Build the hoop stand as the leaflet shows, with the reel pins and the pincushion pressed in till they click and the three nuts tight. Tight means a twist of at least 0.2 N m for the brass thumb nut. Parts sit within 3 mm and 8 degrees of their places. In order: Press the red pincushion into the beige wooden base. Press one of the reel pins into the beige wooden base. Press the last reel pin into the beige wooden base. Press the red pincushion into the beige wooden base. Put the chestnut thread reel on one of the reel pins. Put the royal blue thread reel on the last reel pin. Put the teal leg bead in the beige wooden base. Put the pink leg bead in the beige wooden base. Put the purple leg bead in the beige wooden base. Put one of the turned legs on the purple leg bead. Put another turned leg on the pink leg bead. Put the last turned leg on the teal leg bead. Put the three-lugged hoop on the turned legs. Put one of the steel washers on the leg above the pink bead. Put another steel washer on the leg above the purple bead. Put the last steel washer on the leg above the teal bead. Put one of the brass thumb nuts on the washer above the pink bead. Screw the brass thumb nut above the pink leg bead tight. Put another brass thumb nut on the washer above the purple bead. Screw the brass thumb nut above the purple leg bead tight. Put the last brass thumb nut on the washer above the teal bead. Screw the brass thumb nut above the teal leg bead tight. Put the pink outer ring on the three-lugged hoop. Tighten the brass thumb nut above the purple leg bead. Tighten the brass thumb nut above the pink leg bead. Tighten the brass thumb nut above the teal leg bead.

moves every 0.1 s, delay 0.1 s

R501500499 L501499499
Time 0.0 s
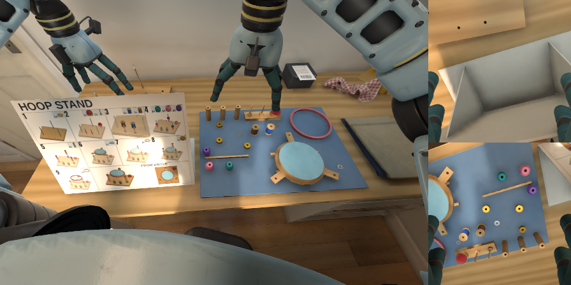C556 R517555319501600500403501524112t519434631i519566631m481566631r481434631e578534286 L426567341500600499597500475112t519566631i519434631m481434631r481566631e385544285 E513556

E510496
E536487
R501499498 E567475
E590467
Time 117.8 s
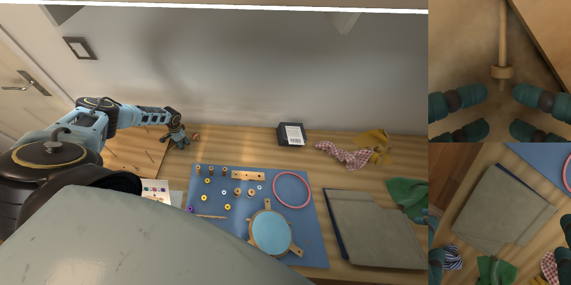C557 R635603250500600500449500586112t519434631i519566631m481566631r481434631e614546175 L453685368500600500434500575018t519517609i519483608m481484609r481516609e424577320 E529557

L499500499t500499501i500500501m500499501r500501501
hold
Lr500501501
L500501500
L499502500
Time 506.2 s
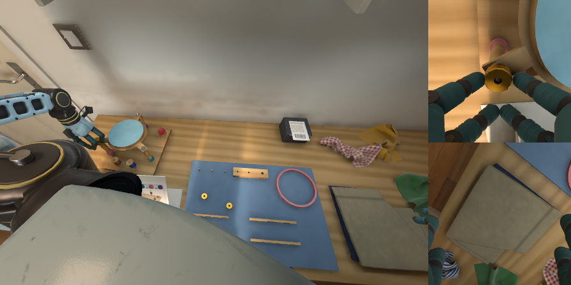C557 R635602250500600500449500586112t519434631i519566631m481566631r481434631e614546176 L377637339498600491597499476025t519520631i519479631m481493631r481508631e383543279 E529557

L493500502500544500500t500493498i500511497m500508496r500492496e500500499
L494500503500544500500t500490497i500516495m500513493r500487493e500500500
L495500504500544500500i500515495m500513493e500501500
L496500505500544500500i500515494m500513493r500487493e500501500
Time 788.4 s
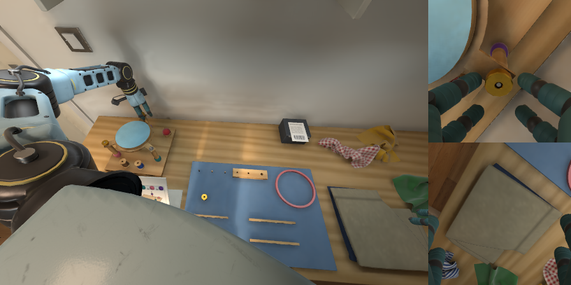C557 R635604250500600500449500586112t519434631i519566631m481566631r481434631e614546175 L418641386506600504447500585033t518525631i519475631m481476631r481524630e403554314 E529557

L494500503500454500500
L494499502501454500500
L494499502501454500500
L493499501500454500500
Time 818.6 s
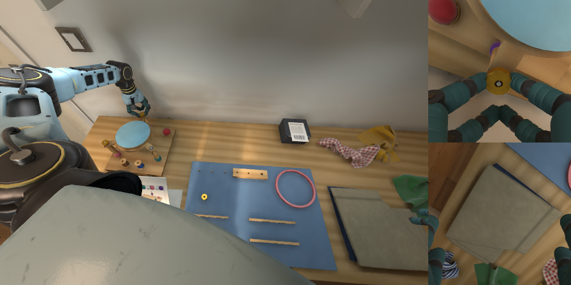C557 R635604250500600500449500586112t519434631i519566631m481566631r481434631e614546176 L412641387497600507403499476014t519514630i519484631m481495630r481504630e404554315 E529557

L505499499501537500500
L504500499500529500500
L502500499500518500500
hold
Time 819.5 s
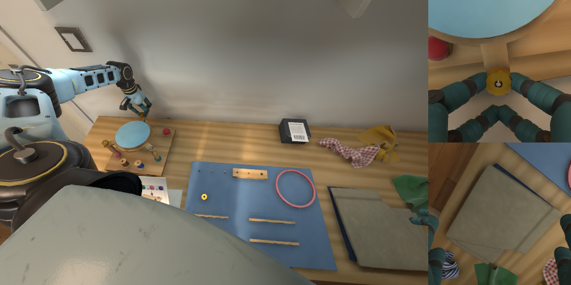C557 R635604250500600500449500586112t519434631i519566631m481566631r481434631e614546176 L415641388502600508404499529013t519514630i519484631m481495629r481504630e403554314 E529557

L501500498500514500500
L502500498500519500500
L502500498500521500500
L502500498500521500500
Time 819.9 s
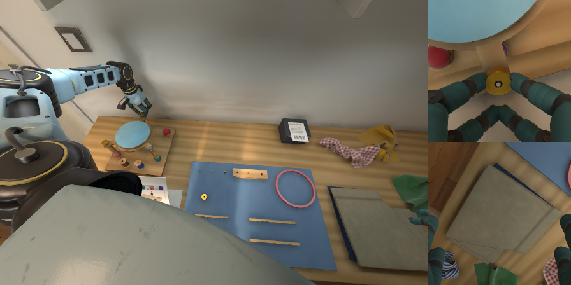C557 R635604250500600500449500586112t519434631i519566631m481566631r481434631e614546175 L415641388503600507411499545013t519514630i519484631m481495629r481504630e403554314 E529557

L502500498500519500500
L501500498500513500500
hold
hold
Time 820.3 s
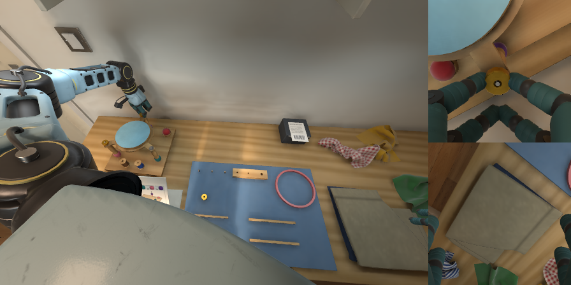C557 R635604250500600500449500586112t519434631i519566631m481566631r481434631e614546176 L416641387504600506422499563014t519513630i519483631m481495630r481504630e403554314 E529557

hold
L500502499501507499500
L501502498501514499500
L502502498500519500500e502498501
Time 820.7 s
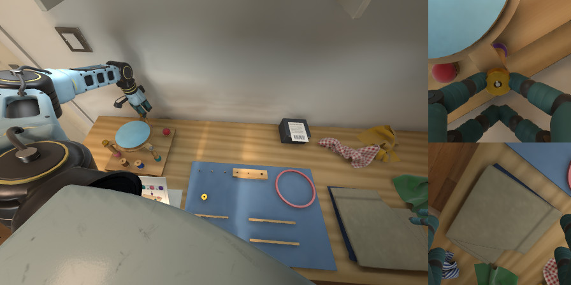C557 R635605250500600500449500586112t519434631i519566631m481566631r481434631e614546176 L416641387505600506426499567014t519513630i519483631m481495630r481504630e403554314 E529557

L502502497500520500500e502498502
L502501497500520500500
L501501497500519499500
L501501498500514499500
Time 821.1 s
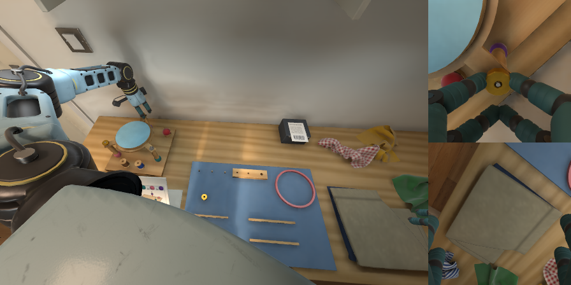C557 R635605250500600500449500586112t519434631i519566631m481566631r481434631e614546176 L417641386506600505444499583014t519514630i519484631m481495630r481505630e403554315 E529557

L500501499
hold
hold
hold
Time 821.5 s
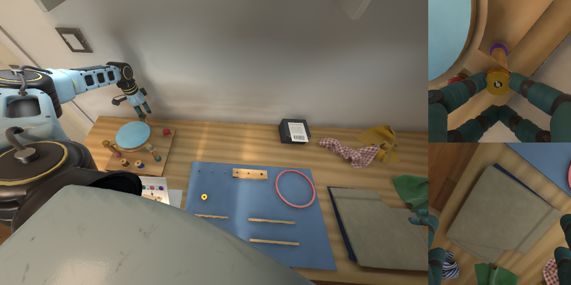C557 R635605250500600500449500586112t519434631i519566631m481566631r481434631e614546176 L418641386507600504452500588014t519513630i519483631m481495630r481504630e403554315 E529557

hold
L500501499500501500500
L500501498500507500500
L500501497500513500500
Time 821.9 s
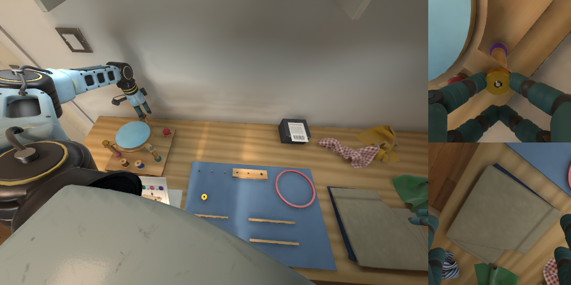C557 R635605250500600500449500586112t519434631i519566631m481566631r481434631e614546176 L418641386507600504453500588014t519514630i519483631m481495630r481505630e403554315 E529557

L500501497501518500500
L500501497501520500500
L500501496500521499500
L501501496500519499500
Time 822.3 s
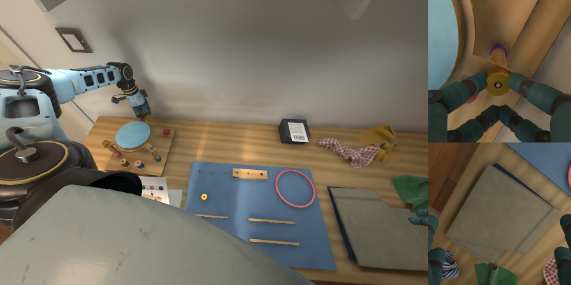C557 R635605250500600500449500586112t519434631i519566631m481566631r481434631e614546176 L418641385507600503473499596014t519513630i519483631m481495630r481504630e403554314 E529557

L501501498500513499500
L500501499
hold
L499501499
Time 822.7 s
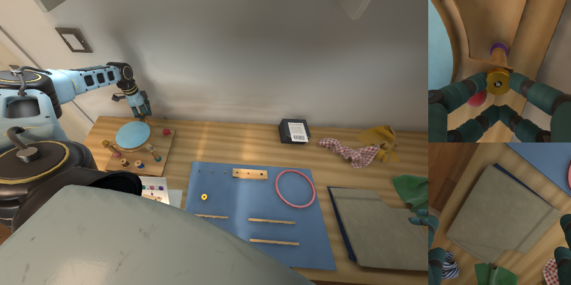C557 R635605250500600500449500586112t519434631i519566631m481566631r481434631e614546176 L419641385508600501488500599014t519514630i519484631m481495630r481504630e403555314 E529557

hold
hold
hold
L499502499i500509497
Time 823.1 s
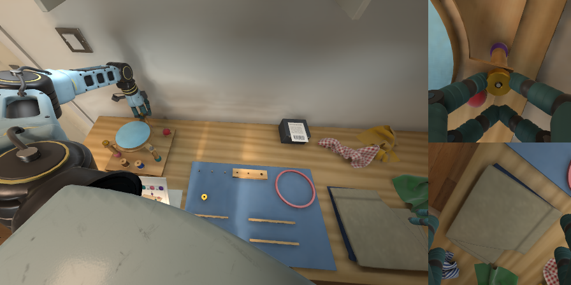C557 R635605250500600500449500586112t519434631i519566631m481566631r481434631e614546176 L419641384508600501488500599014t519514630i519484631m481495630r481504630e403555314 E529557

L499502499500500500500
hold
hold
hold
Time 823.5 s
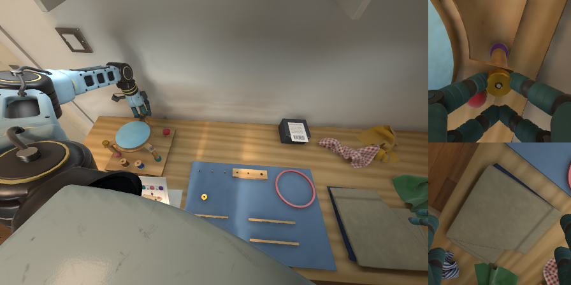C557 R635605250500600500449500586112t519434631i519566631m481566631r481434631e614546176 L418641384507600501488500599014t519514630i519484630m481495630r481504630e403555314 E529557

hold
Lt500496499i500508498m500503498r500496498
Lt500503500i500500499m500492500r500508500
Lt500509500i500494500m500483501r500517501
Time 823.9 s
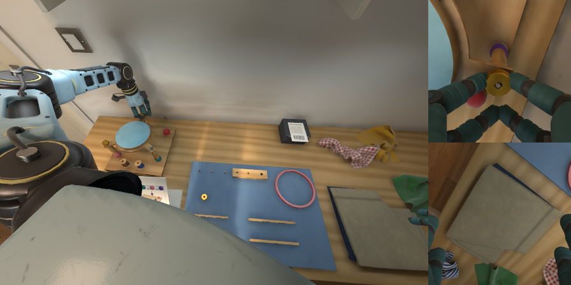C557 R635605250500600500449500586112t519434631i519566631m481566631r481434631e614546176 L418641384507600501488500599015t519515630i519483630m481494629r481505630e403555314 E529557

Lt500509501i500492501m500482502r500519502
L499502500i500494501r500513501
Lr500507500
Lt500501500
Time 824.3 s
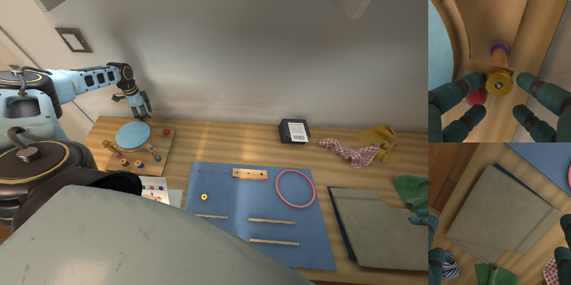C557 R635605250500600500449500586112t519434631i519566631m481566631r481434631e614546176 L418642384508600501488500599032t519524631i519476630m481477631r481523631e403555314 E529557

hold
hold
L499501502501492500500
L499501503501482500500
L500501504501470499500
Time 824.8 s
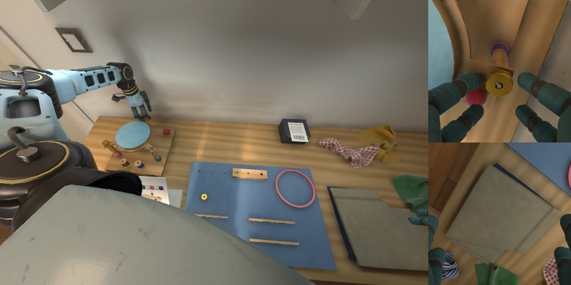C557 R635605250500600500449500586112t519434631i519566631m481566631r481434631e614546176 L418642385507600501485500599033t519525631i519475631m481476631r481525631e403555315 E529557

L500501505501462499500
L499501506501457500500
L497501506501456500500
L495501505501456500500
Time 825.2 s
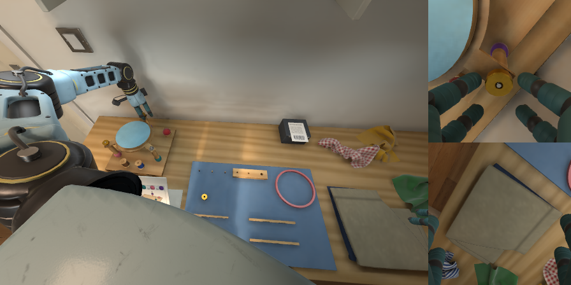C557 R635605250500600500449500586112t519434631i519566631m481566631r481434631e614546176 L418642386506600504446500584033t519525631i519475631m481476631r481525631e404555315 E529557

L494499503501456499500e500497502
L493498502500455500500
L493498501500455500500
L493499500500455500500
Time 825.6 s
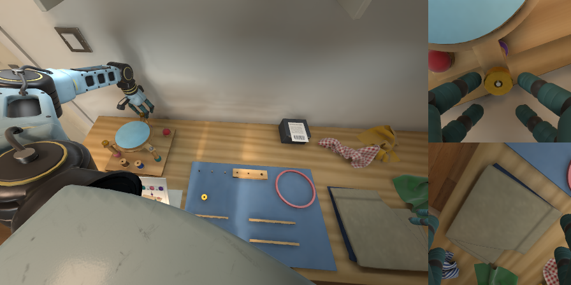C557 R635605250500600500449500586112t519434631i519566631m481566631r481434631e614546175 L415642388503600507409499543033t519525631i519475631m481476631r481525631e404554314 E529557

L494500500500456500500
L493500499500456500500
L494500498500456500500
L493500496500456500500
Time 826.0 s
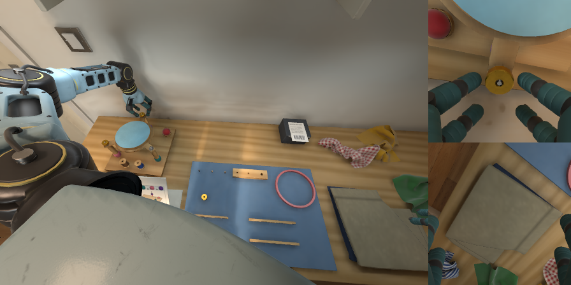C557 R635605250500600500449500586112t519434631i519566631m481566631r481434631e614546175 L413642388499600508401499488033t519525631i519475631m481476631r481525631e404554315 E529557

L493499495500455500500
L494499495500455500500
L495499495500456500500
L495499495500456500500e502497502
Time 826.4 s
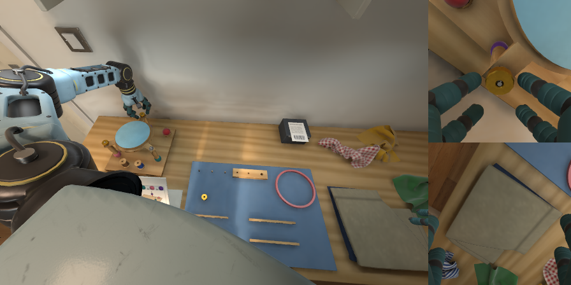C557 R635605250500600500449500586112t519434631i519566631m481566631r481434631e614546175 L410642386495600505422499437033t519525631i519475631m481476631r481525631e404554315 E529557

L496499494500456500500
L498500494501455500500
L501500493500456500500
L503500493500462500500
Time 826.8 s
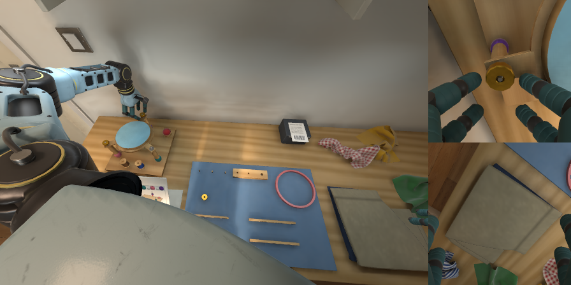C557 R635605250501600500449500586112t519434631i519566631m481566631r481434631e615546175 L408642384492600502467499406035t517526631i519475631m481476631r481525631e404554315 E529557

L504501495500470500500
L502502497501482500500
hold
hold
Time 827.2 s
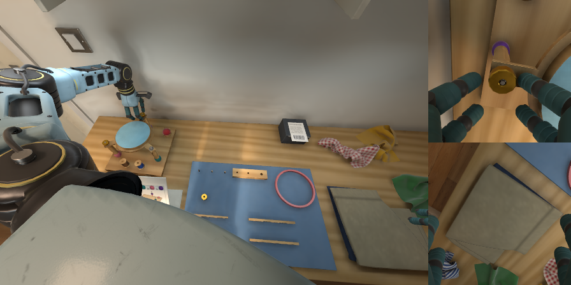C557 R635605250500600500449500586112t519434631i519566631m481566631r481434631e614546176 L409641383492600499506499400034t518525631i519475631m481476631r481525631e404554315 E529557

hold
hold
L500502499i500501500m500502500r500499500
L500502498t500496499i500506499m500507498r500494499
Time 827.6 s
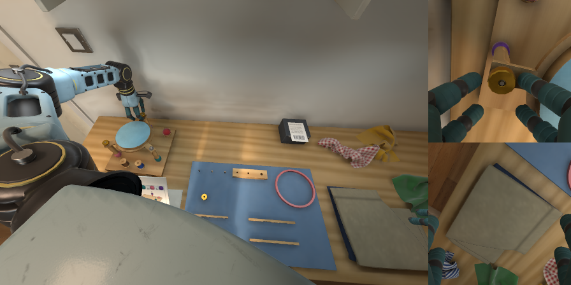C557 R635605250500600500449500586112t519434631i519566631m481566631r481434631e614546176 L409642382493600499508499400033t519525631i519475631m481476631r481525631e404554315 E529557

Lt500494498i500510497m500511497r500490497
Lt500494498i500510497m500510497r500490497
Lt500495499i500507498m500507498r500493498
Lt500496500m500504499r500496499
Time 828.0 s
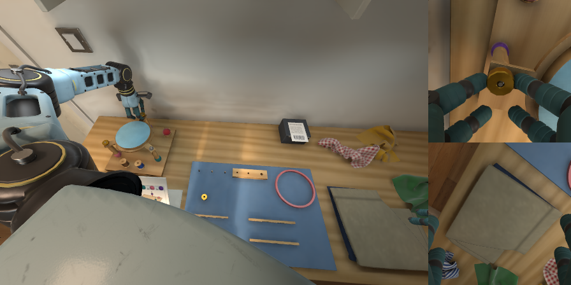C557 R635605250500600500449500586112t519434631i519566631m481566631r481434631e614546176 L409642382493600499508500400021t519520629i519482629m481486629r481516629e403554314 E529557

Li500505500r500497500
Lt500496500m500503500r500497500
Li500505499
Lt500496500i500506499m500503500r500497500
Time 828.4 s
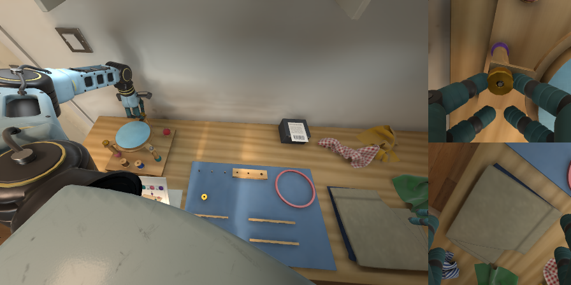C557 R635605250500600500449500586112t519434631i519566631m481566631r481434631e614546176 L409642382492600499508500400016t519517629i519484629m481489628r481512628e403554315 E529557

hold
Lt500496500i500507499m500502500r500498500
Lt500495499m500502500r500498500
Li500508498m500502500r500498500
L500502500500506501500t500494499m500502500
